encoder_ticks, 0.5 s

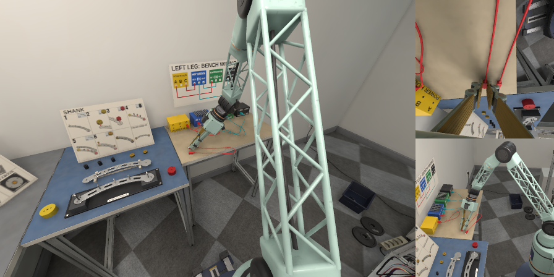R joints 20 36 115 58 44 -135, 755 -54 34, 23 55 -81, -92 40 1, 13. Torso joints 19. Base. Camera 61 172 614, 73 -34 -59, -42 -91 0
2278,2459,3352,2707,2551,513,13,19,0,0,2048

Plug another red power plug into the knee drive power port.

2321,2411,3343,2758,2499,651,0,19,0,0,2048
